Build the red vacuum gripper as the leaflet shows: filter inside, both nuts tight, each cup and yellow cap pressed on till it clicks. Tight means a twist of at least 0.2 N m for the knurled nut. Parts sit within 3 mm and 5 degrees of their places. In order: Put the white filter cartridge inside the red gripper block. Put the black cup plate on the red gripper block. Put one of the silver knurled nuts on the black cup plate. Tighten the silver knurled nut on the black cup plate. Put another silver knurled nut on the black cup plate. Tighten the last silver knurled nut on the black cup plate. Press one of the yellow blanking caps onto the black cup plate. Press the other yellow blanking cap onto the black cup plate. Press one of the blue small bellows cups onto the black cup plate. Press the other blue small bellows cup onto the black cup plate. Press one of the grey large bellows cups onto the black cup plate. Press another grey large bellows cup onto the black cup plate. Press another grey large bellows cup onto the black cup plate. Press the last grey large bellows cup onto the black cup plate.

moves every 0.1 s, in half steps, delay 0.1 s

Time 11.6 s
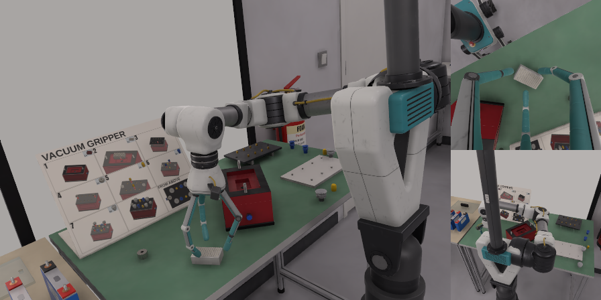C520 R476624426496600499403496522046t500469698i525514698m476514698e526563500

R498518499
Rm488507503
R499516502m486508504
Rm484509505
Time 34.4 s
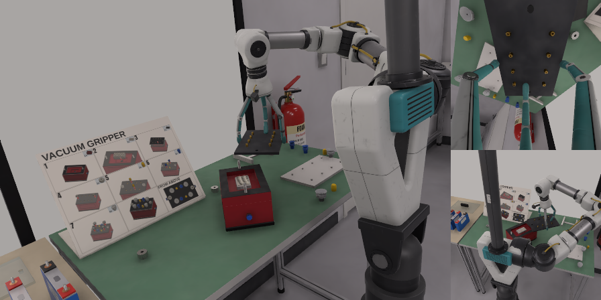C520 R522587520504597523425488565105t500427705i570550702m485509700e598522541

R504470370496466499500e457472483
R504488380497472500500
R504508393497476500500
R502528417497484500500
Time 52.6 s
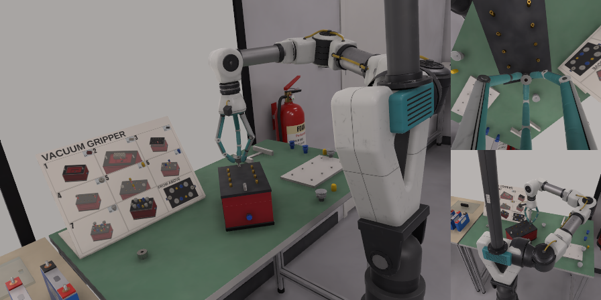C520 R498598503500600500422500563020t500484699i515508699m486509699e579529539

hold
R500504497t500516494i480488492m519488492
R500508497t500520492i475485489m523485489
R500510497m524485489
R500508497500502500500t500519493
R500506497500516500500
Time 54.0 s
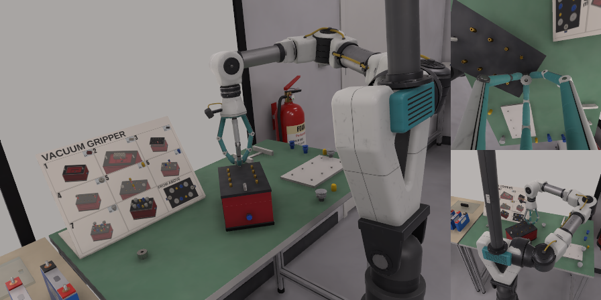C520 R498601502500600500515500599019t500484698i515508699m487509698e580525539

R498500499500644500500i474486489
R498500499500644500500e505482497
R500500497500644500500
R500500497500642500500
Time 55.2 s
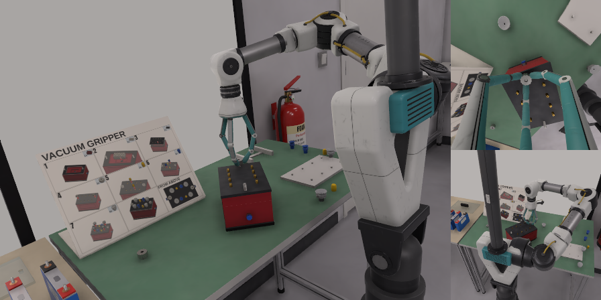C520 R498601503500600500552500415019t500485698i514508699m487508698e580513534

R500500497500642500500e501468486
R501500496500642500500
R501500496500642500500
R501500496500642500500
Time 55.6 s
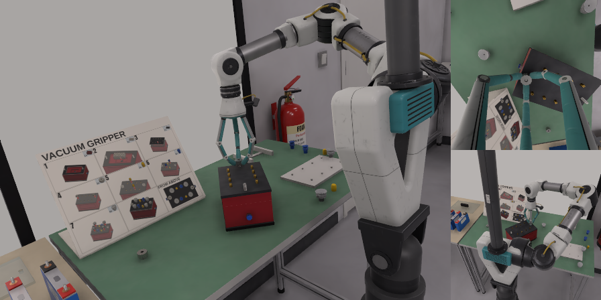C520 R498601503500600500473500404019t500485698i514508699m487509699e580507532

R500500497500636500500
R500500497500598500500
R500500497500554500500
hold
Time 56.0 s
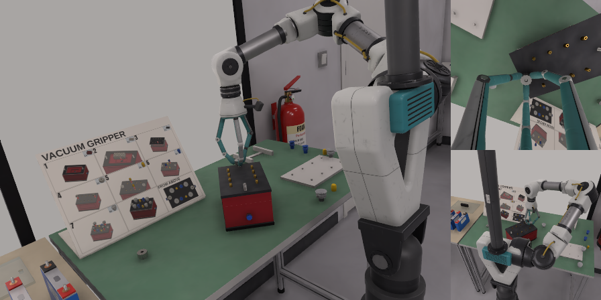C520 R498601503500600500421500439019t500484698i514508699m487509698e580503529

hold
hold
hold
R500498497t500509497i487493495m512492495
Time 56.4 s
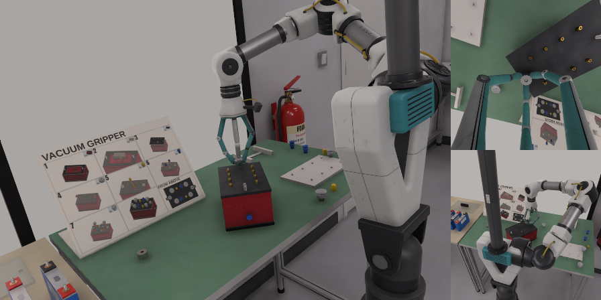C520 R498601503500600500415500447019t500485698i514508699m487509699e580503529

R500496497500494500500t500501500i500500501m500500501
R500496497500472500500t500499500i501500500m499500500
R500498497500442500500t500499500i501500500m499501500e501514508
R500498497500408500500t500498499i501500499m499501499
R500498497500386500500t500498500i502501500m499501500
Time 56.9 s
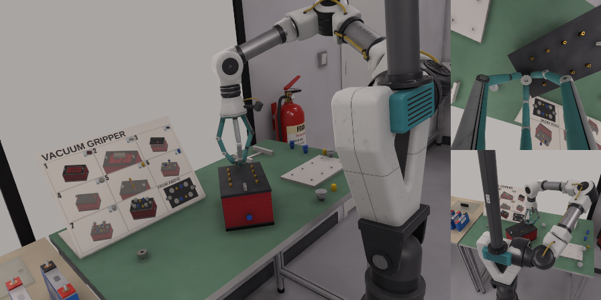C520 R498601503500600500427500431024t500482699i516510700m484510699e580504530

R500498497500372500500t500497500i503501500m498502500
R500498497500366500500m498501500
R500498497502364501500t500498501i502501500m497501500e499532514
R499498494502364501500t500498501i501501500
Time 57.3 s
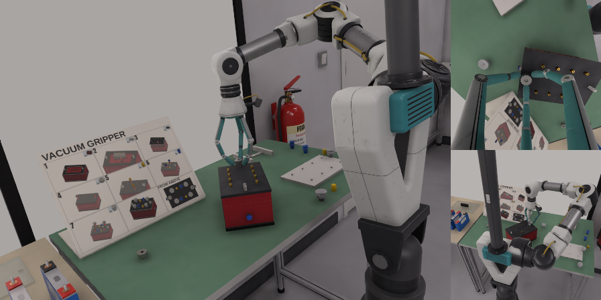C520 R498601503500600499491499400030t500479698i519511699m482511699e580510533

R501498496502364501500
R501498496500364500500t500499500
R500498497500364500500t500499500
R500498497500364500500e500526510
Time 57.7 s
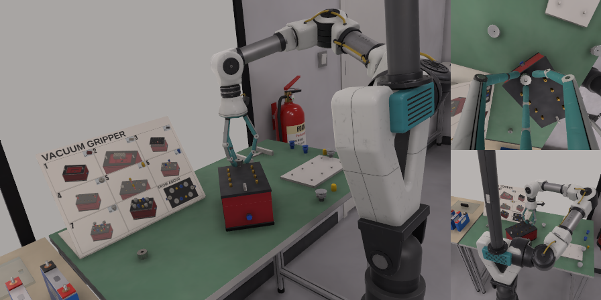C520 R498601502500600499563500423033t500477699i520511699m480512699e580515535

R500498497502362501500
R500498497502362501500
R500498497502364501500
R500498497502364501500
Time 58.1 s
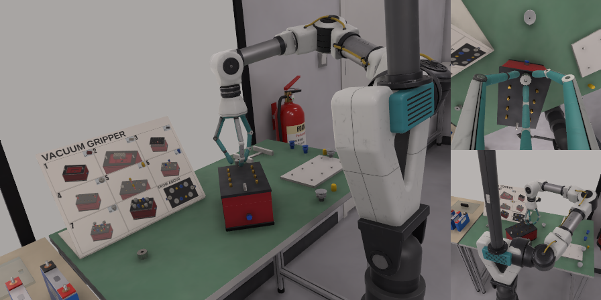C520 R498601502500600499600500490033t500477699i520511699m480512699e580519537

R500498497500364500500e498522506
R500498497500364500500
R500498497501364498500
R500498497502364501500
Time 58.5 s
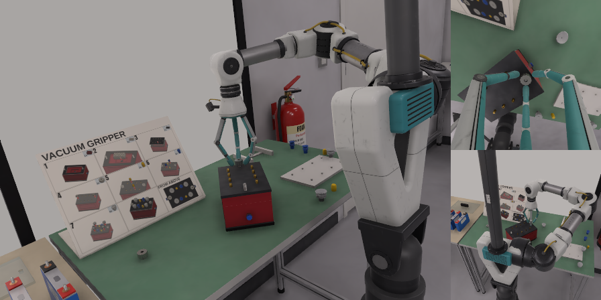C520 R498601503500600499578500563033t500477699i520511699m480512699e580523538

R500498497502362501500
R501498498500362500500e502522507
R501498496500364500500
R500498497500364500500
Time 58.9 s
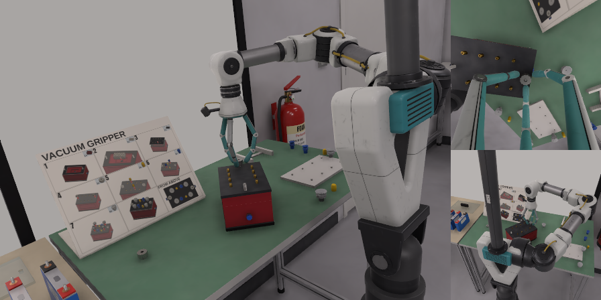C520 R498601503500600500520500598033t500477699i520511699m480512699e579526539

R500498497500364500500
R500498497500364500500e499520504
R500498497500364500500
R501498496502364501500
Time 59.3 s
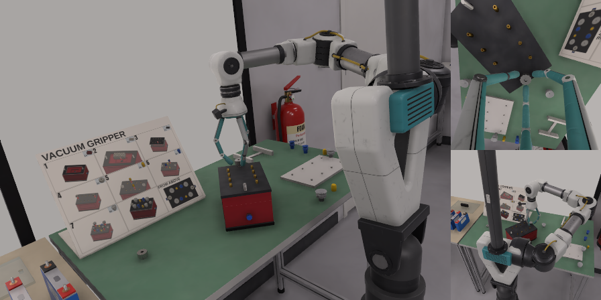C520 R498601503500600499446500584033t500477699i520511699m480512699e579529539

R500498497502362501500e502516504
R500498497502370501500
R500498497501406498500
R500498497501448498500
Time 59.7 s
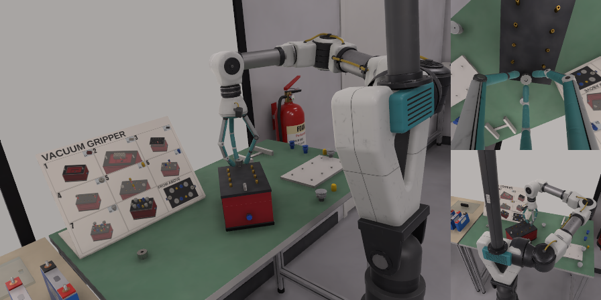C520 R498601503499600500401499514033t500477699i520511699m480512699e579532540

hold
hold
hold
hold
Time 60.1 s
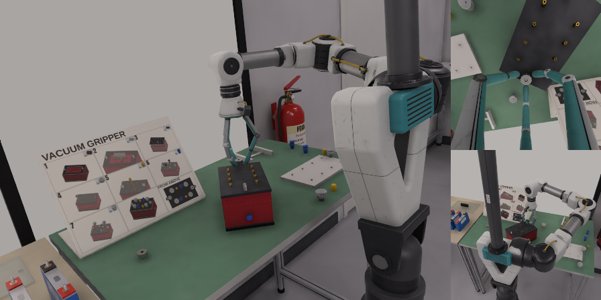C520 R498601503500600500400500500033t500477699i520511699m480512699e579532540

Rt500505500i496498500m503498500
hold
Rt500505500i496498500m503498500
R499498494500502500500t500505500i496498500m503498500
R499498494500506500500t500505500i496497500m503498501
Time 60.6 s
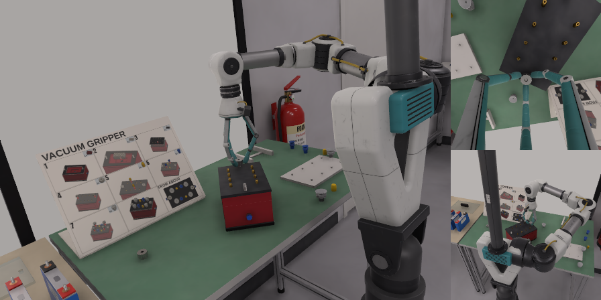C520 R498601503500600500400500500025t500482699i517510700m484510699e579532540

R500498497500514500500t500499500i500500499m503498501
R500498497500532500500t500505498i494497498m505497498
R500498497500554500500t500513495i484491494m514492494
R500498497500584500500t500516494i480489492m517490492e506488499
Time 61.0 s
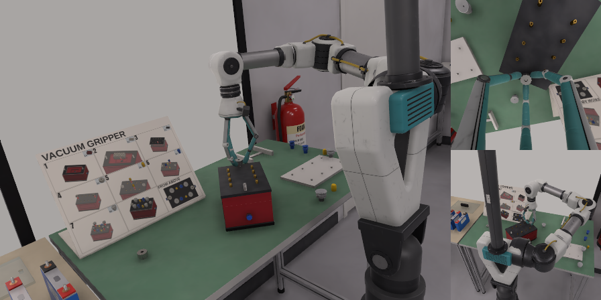C520 R498601503500600500400500507023t500482700i516509699m485509700e579532540

R500498497500608500500i481490493
R500496497500626500500m516489493
R498498496500634500500t500515495i481490493
R500496497500636500500i480489492m517488492
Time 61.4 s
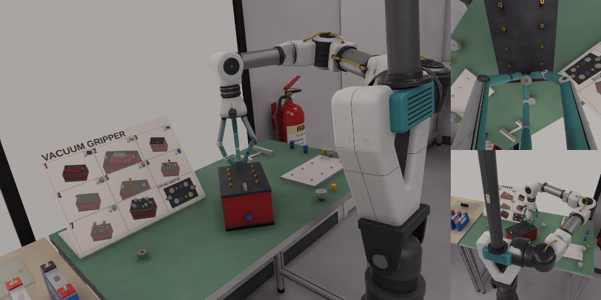C520 R498601502500600500425500566020t500484699i515508699m486509699e579530539

R500496497500636500500
R500498497500636500500t500517495i479488492m519488492e508478496
R500498497500636500500
R500496497500636500500
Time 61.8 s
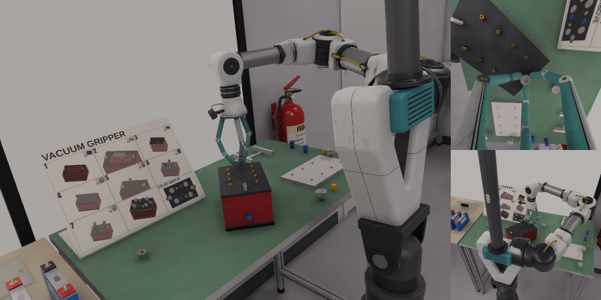C520 R498601502500600499493501600020t500484699i514508699m486508699e579526539

R500496497500636500500
R500498497500638500500
R500498497500638500500e504480495
R500498497501636498500
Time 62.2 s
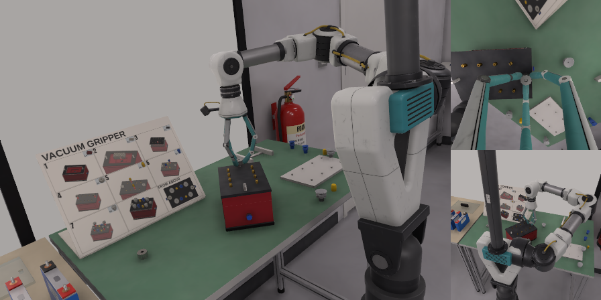C520 R498601502500600499565501576020t500484699i514508699m486508699e580524538

R500498497501636498500
R500498497500636500500e505476494
R500498497500636500500
R500496497500636500500
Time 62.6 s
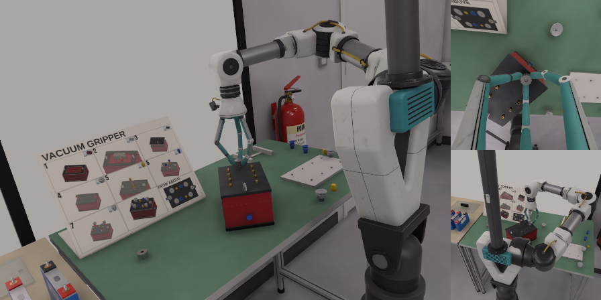C520 R498601502500600500598500518020t500484699i514508699m486509699e580520537

R500496497500638500500
R500498497500638500500e502476491
R500498497500636500500m519487491
R501498496500636500500
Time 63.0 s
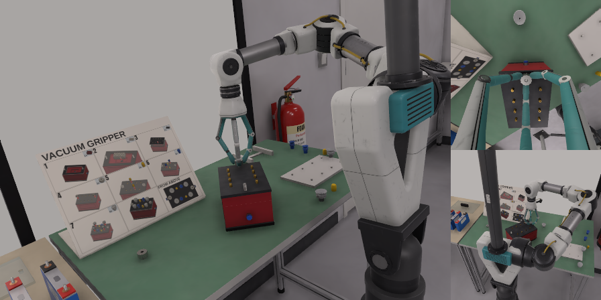C520 R498601503500600500577500436020t500485699i514509699m486509699e580515535

R500496497500636500500
R501498496500636500500e503468487
R501498496500636500500i478488491m520486491
R501498496500636500500
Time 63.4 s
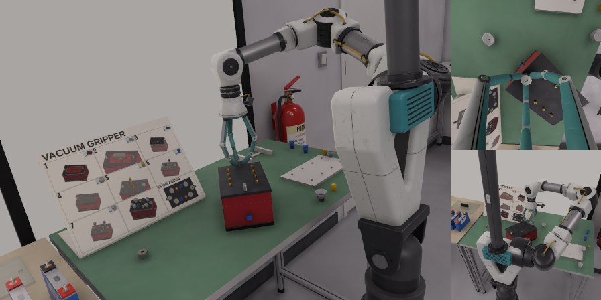C520 R498601503500600500510500400020t500484699i515508699m486508699e580510533

R500498497500638500500
R500496497500638500500
R500496497500630500500
R500496497500594500500
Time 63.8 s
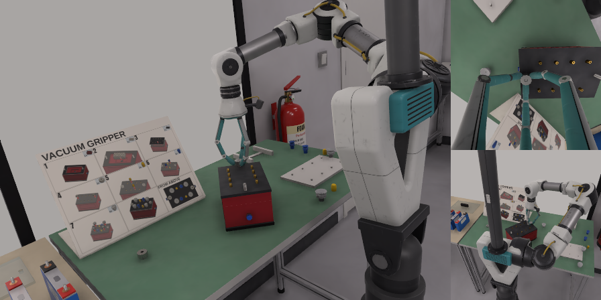C520 R498601503500600500437500422020t500484699i514509699m486508699e579505530

hold
hold
hold
hold
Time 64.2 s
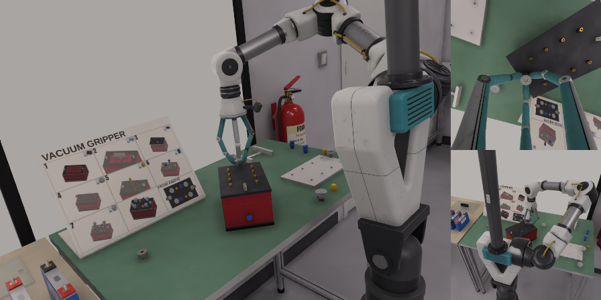C520 R498601503500600500416500446020t500484699i514509699m486508699e579503530

hold
Rt500517494i479487491
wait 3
Rt500509497i489493496m511493496
R498496496500496500500t500500501i500500501m500500501
R498496496500472500500t500499500i501500500m499500500e503502503
R500496497500444500500t500499500i501501500m499501500
R500498497500410500500t500499499i502501499m499501499
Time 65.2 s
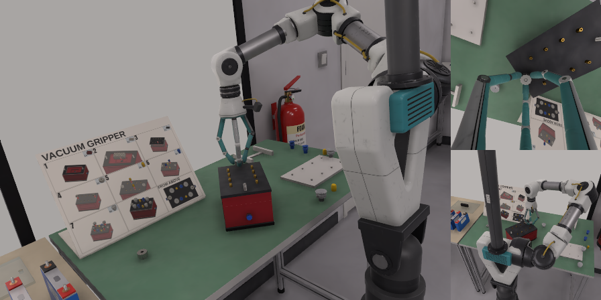C520 R498601502500600500421500439023t500482700i516509700m484508699e579504530

R500498497500386500500t500498499m498502499
R498498499500372500500t500496500i504502500m496502500
R500498497500366500500t500496500
R500498497502364501500
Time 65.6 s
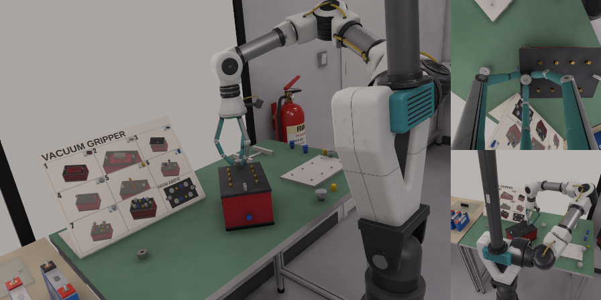C520 R498601503500600500472500404031t500478699i519511699m481510699e580509533

R500498497502364501500t500499500m499501500e502530514
R500498497502364501500
R500498497500364500500
R500500497500364500500
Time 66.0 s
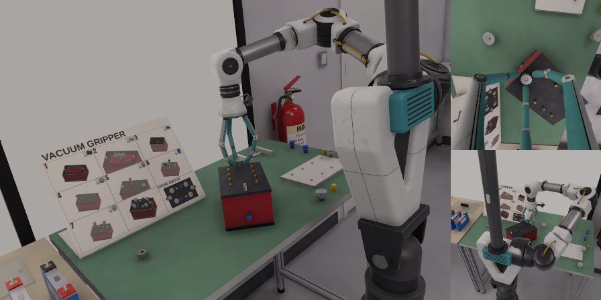C520 R498601503500600500539500408034t500476699i520512699m480511699e580513534

R501498498500364500500e501528511
R500498497502364501500
R501498496502364501500
R501498496502362501500
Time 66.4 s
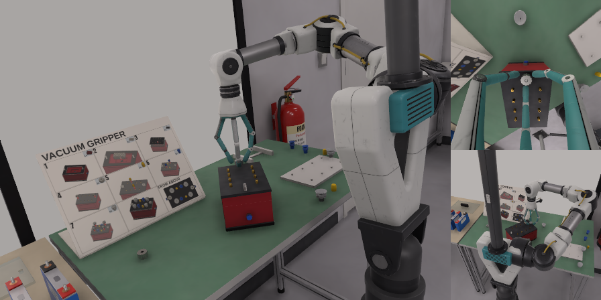C520 R498601503500600499592500462034t500476699i520512699m480511699e580517536

R500498497500362500500
R500498497501364498500e499522507
R500498497500364500500
R500498497502364501500
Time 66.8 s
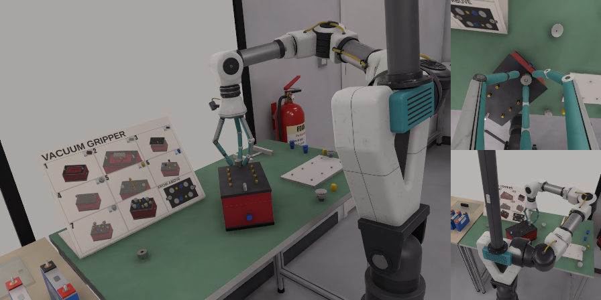C520 R498601503500600500592500538034t500476699i520512699m480511699e580522538

R500498497500364500500
R501498498500364500500e499520504
R500498497500364500500
R500498497502364501500
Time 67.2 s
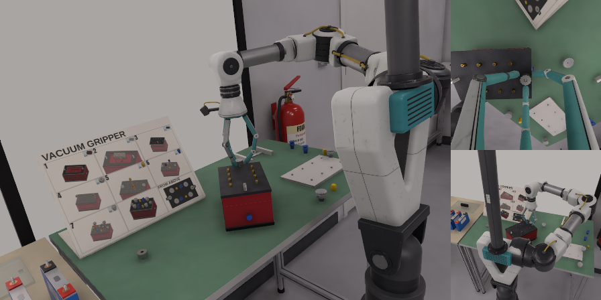C520 R498601503500600500539500592034t500476699i520512699m480511699e579526539

R500498497502364501500
R500498497500362500500e503518505
R500498497500362500500
R500498497501364498500
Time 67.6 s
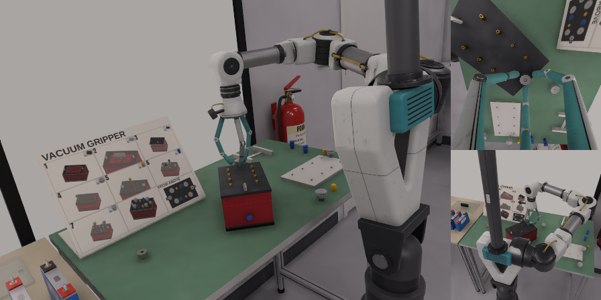C520 R498601503500600500454500589034t500476699i520512699m480511699e579529539

R500498497501364498500
R500498497500364500500
R500498497500370500500e500514503
R501498496500406500500
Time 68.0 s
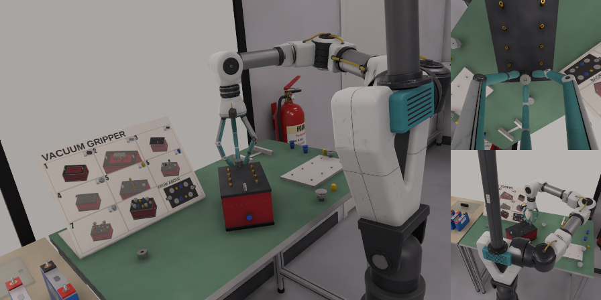C520 R498601503500600500405500531034t500476699i520512699m480511699e579532540

hold
hold
R500498497
hold
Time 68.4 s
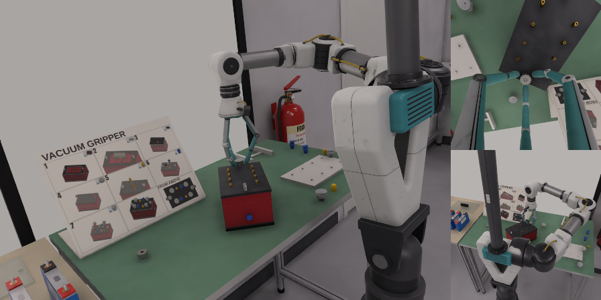C520 R498601502500600500400500500034t500476699i520512699m480511699e578532540

hold
Rt500504500i496497500m504498500
hold
Rt500504500i496497500
Rt500504500i496498500m504498500
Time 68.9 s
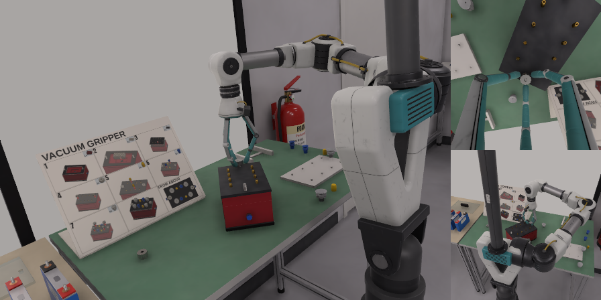C520 R498601503500600500400500500026t500480699i517509699m483510699e578532540

R500498497500506500500t500504500i495498500
R500498497500514500500t500499500i499500500m503498500
R500498497500532500500t500504499i494497498m504497499
R500500497500554500500t500512496i484491494m514492495
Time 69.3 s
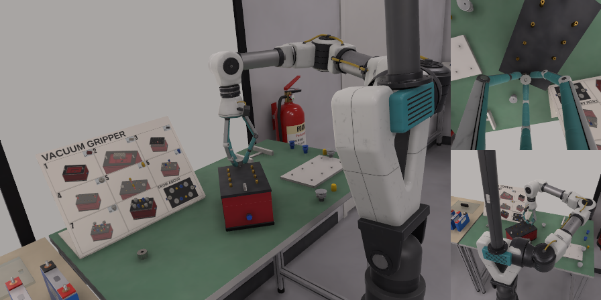C520 R498601503500600500400500503023t500481700i516509700m485509699e578532540

R500498497500584500500t500520493i475487489m522487490
R500498497500608500500t500521492i473486488m524485489
R500498497500626500500e504484498
R500498497500632500500t500517494i478488490m520487491
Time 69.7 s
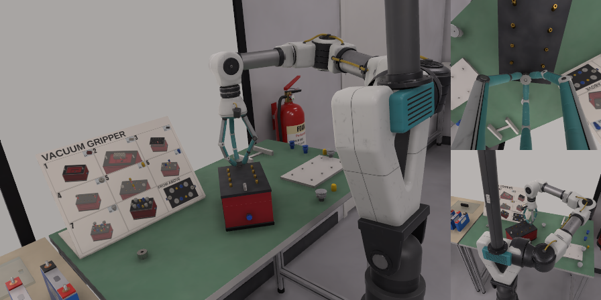C520 R498601503500600499414500550020t500483699i514508699m486508699e579531540

R500498497500636500500t500513496i482490493m516490493
R500498497500636500500
R500498497500636500500
R500498497500636500500
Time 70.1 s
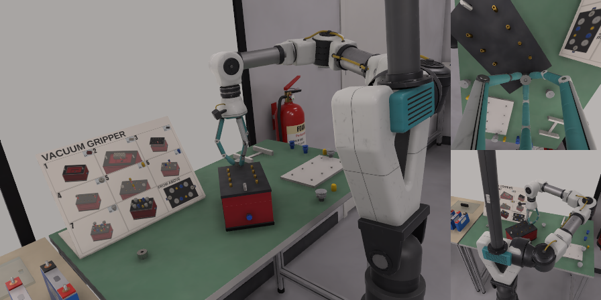C520 R498601503500600499473500596020t500483699i514508699m486508699e579528539

R500498497500636500500e502478494
R500498497500636500500
R500498497500638500500
R498498496500638500500e504480495
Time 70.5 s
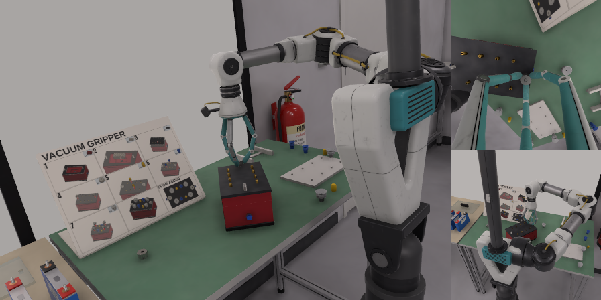C520 R498601503500600500548500588020t500483699i514508699m486508699e580525538

R500498497500638500500
R500498497500636500500
R500498497500636500500m517489493e502474491
R498498496500636500500t500514496i481488492m519488492
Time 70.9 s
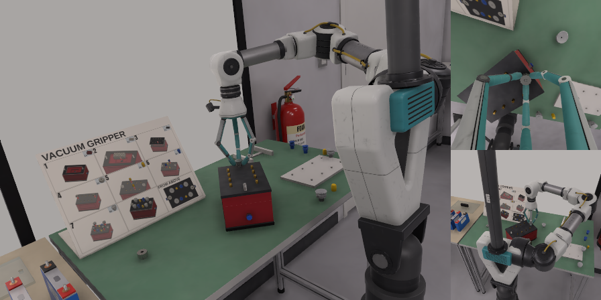C520 R498601503500600500596500528020t500484699i514508699m486509699e580521537

R498498496500636500500t500516495i479487491m521486491
R498498496500636500500t500513496i482489493m517489493
R500498497500636500500t500514495i480487491m520487491
R500498497500636500500t500516494i477486490m522485490e502476491
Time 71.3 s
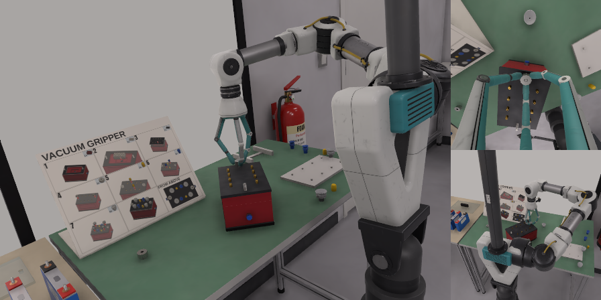C520 R498601503500600500588500452020t500484699i514508699m486509699e580517536

R500498497500638500500t500518493i474484488m525484488
R500498497500638500500
R498498499500636500500t500518494i474485488m524484489
R498496499500636500500e503470487
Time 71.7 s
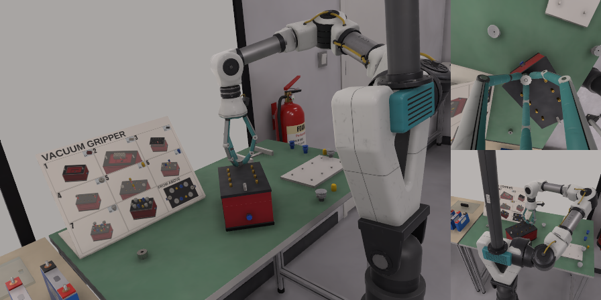C520 R498601502500600500529500404019t500484698i514508699m486509698e580512534

R498496499500636500500
R500496497500636500500
R500498497500636500500
R500496497500630500500
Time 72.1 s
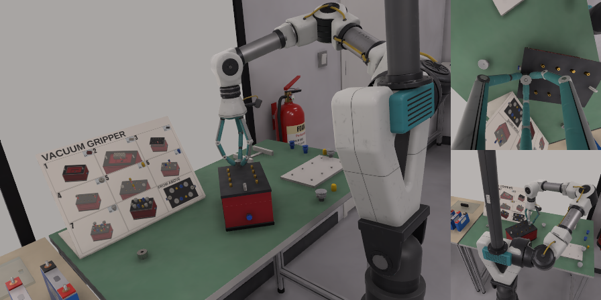C520 R498601502500600500454500411019t500484698i514508699m486508699e580507531

R498498499500594500500e500476487
R498496499500552500500
hold
hold
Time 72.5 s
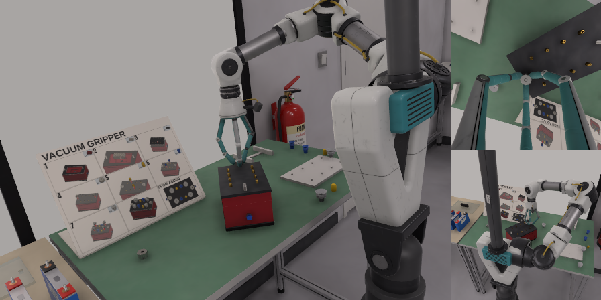C520 R498601502500600500417500445019t500484698i514508699m487508699e579504530

hold
hold
Rt500509497i486493495m512492495
R500498497502496501500t500501500i500500501m500500501
R500498497502472501500t500499500i501500500m499500500
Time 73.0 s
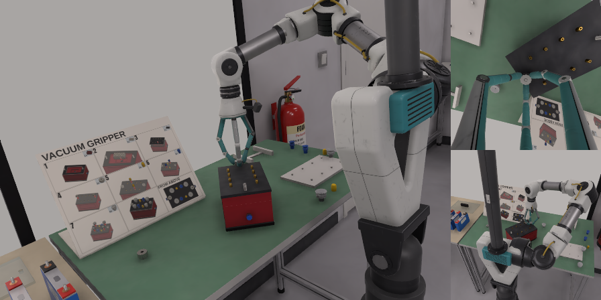C520 R498601503500600500416500446020t500483698i515508699m486508699e579503529

R500498497500442500500t500499500i501501500m499501500
R500498497500408500500t500498499i501501499m499501499
R500498497500386500500t500498500i502501500m498502500
R500498497500372500500t500497500i502501500
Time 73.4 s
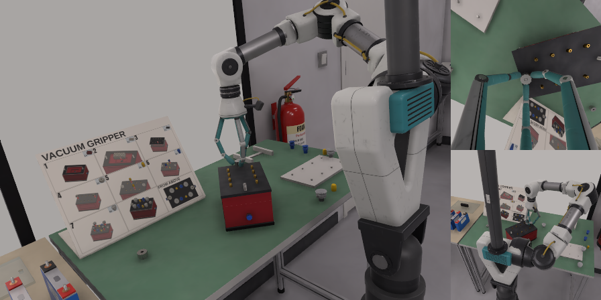C520 R498601503500600499447499415026t500480698i517510700m484510699e580507532

R500498497501366498500t500499500m498501500
R500498497503364500500t500499500i502501499m498501500e502528514
R500498497502364501500t500499501i502501500m498501501
R501498496500364500500m498501501
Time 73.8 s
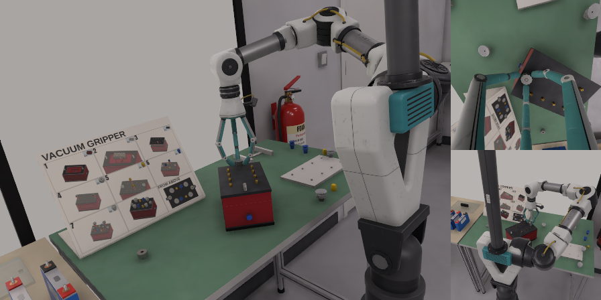C520 R498601503500600500521500402031t500478699i519511699m482511699e580512534

R501498496500364500500
R500498497500364500500t500499500m499500500
R500498497502364501500e502524510
R500498497502364501500
